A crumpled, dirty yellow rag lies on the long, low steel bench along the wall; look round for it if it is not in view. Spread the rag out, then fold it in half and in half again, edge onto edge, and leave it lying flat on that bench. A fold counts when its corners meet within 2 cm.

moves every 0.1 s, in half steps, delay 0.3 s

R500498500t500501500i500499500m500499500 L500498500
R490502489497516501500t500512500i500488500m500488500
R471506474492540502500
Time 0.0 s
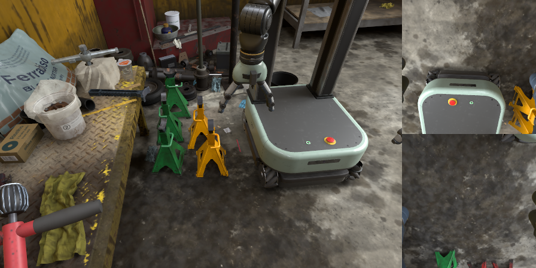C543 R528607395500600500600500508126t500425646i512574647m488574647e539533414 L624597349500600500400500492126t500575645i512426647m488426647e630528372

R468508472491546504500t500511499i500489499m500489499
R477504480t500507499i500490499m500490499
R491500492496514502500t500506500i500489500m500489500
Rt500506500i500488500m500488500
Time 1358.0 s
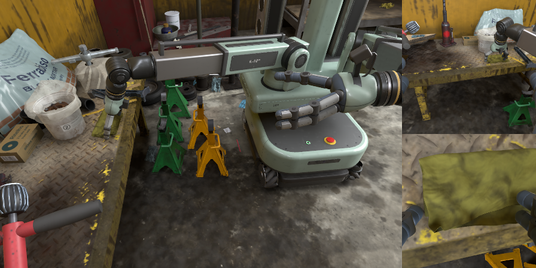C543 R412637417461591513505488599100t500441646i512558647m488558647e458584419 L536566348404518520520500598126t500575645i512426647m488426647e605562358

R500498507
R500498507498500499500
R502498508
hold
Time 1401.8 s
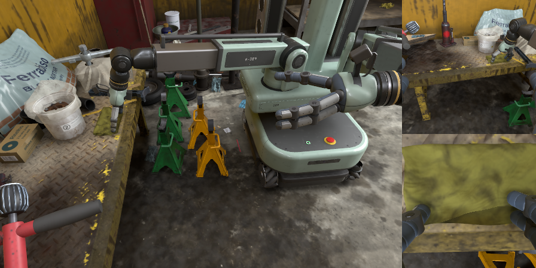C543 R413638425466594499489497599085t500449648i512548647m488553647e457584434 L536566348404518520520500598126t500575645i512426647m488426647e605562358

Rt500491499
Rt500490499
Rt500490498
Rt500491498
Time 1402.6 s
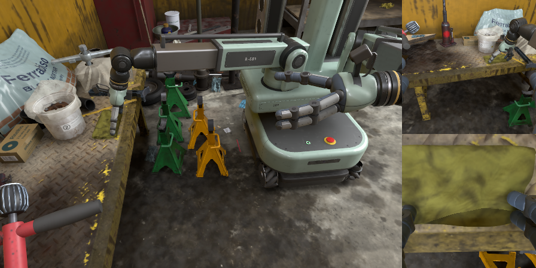C543 R413638425466594498489498599101t500432648i512548647m488553647e457584434 L536566348404518520520500598126t500575645i512426647m488426647e605562358

R500498500m500499500
hold
R500496500t500501500
R500492500m500498501
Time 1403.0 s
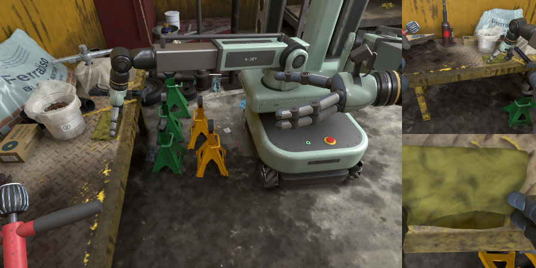C543 R413639425466594499489497599110t500423645i512548647m488553647e457585434 L536566348404518520520500598126t500575645i512426647m488426647e605562358

R500484500
R502476501m500499500
R501466498m500501500
R502458489
R502458480
R503468483
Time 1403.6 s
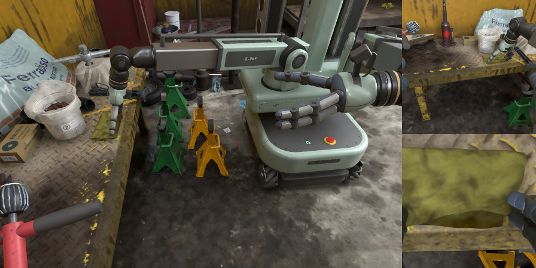C543 R413637425466594499489497599108t500425645i512548647m488551647e457583434 L536566348404518520520500598126t500575645i512426647m488426647e605562358

hold
hold
hold
Rt500502500i500505500m500505500
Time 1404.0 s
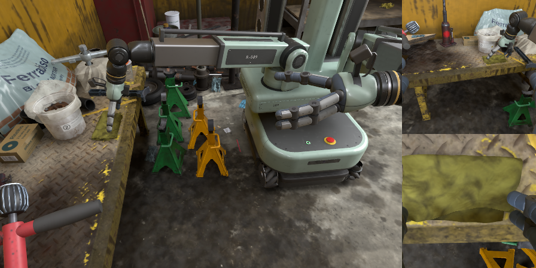C543 R413631423466594499489497599108t500425645i512548647m488552647e457578432 L536566348404518520520500598126t500575645i512426647m488426647e605562358

Ri500507500m500505501
Rt500517505i500506500m500505501
Rt500522506m500505501
Rt500521505m500505501
Rt500515502m500506500
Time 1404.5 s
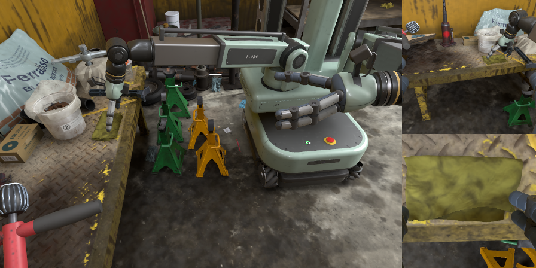C543 R413630423466594499489497599110t500426646i512551647m488556647e457578431 L536566348404518520520500598126t500575645i512426647m488426647e605562358

Rt500510500m500506499
Rt500508499m500507499
Rt500508499m500506499
Rt500508499m500505500
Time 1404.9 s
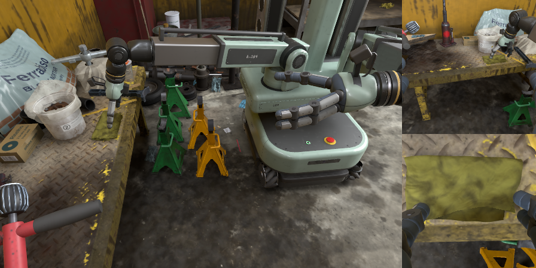C543 R413630423466594499489497599092t500449651i512554647m488562648e457578432 L536566348404518520520500598126t500575645i512426647m488426647e605562358

Rt500509498m500505499
Rt500508498m500504500
Rt500507497m500503499
Rt500507497
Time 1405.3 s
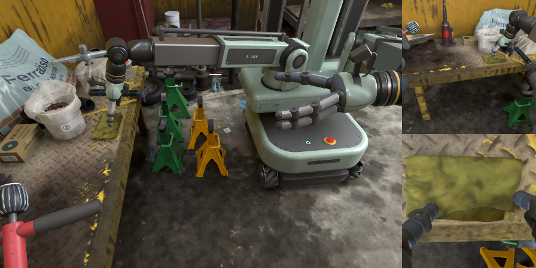C543 R413630423466594499489497599086t500459650i512554647m488570647e457578432 L536566348404518520520500598126t500575645i512426647m488426647e605562358

R502500501499504495500t500506497
R504506505495510485500
R507510509492516479500
R507514511490520473500
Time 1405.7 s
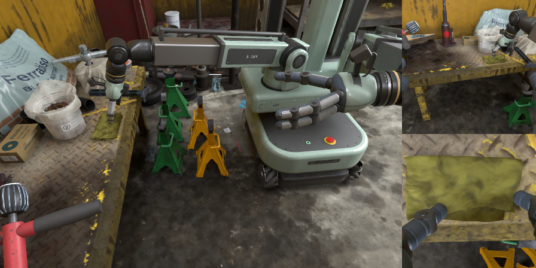C543 R413630423466594499489497599078t500469647i512554647m488574647e457578432 L536566348404518520520500598126t500575645i512426647m488426647e605562358

R510514511491522472500
R510516511489522471500
R508514510491520476500
R505514507
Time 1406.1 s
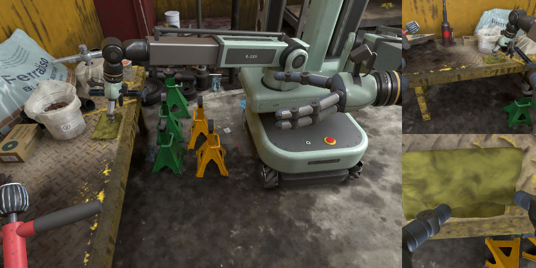C543 R414632424476597497496502600074t500473645i512554647m488574646e452578433 L536566348404518520520500598126t500575645i512426647m488426647e605562358

R503512502
R502512501
R500510500498500499500
hold
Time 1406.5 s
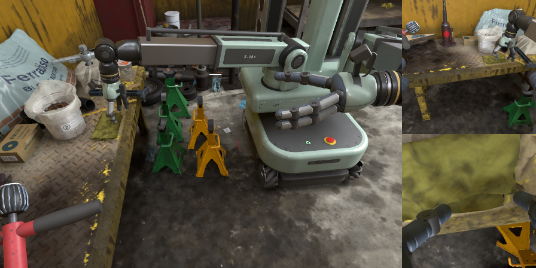C543 R415635425489599494508507599074t500473645i512554647m488574646e446579436 L536566348404518520520500598126t500575645i512426647m488426647e605562358

hold
hold
hold
R499502497506500494500
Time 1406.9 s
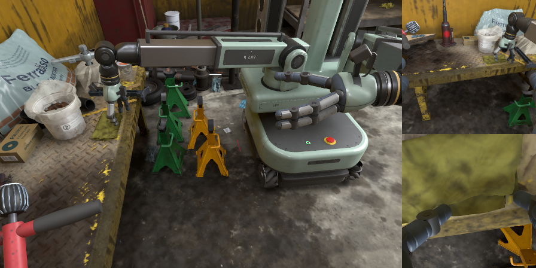C543 R415638425490599494509507599074t500473645i512554647m488574646e445581436 L536566348404518520520500598126t500575645i512426647m488426647e605562358

R498506496511500490500
R499508495511500490500
R501506498
R503504499
hold
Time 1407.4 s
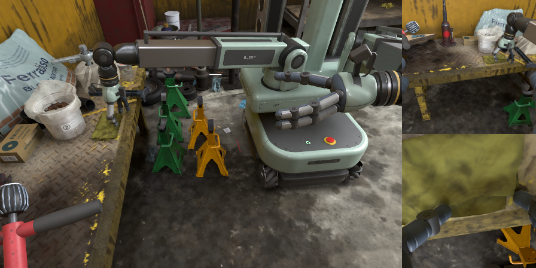C543 R415638425493600496509505599074t500473645i512554647m488574646e444581435 L536566348404518520520500598126t500575645i512426647m488426647e605562358

hold
Ri500493500
hold
hold
